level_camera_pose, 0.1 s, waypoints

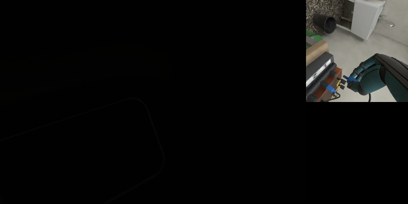R -295 555 408, -23 45 86, -96 3 -27, 8, tips 13 27 104, 18 47 106, 3 48 105. Base. Camera 1544, 0 63 78, 100 0 0
R426639352477545586404503473008t500500500i500500500m500500500 B500500500

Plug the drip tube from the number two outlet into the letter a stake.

R426636352476545586404503472000t502517494i499488495m500495498 B500501500
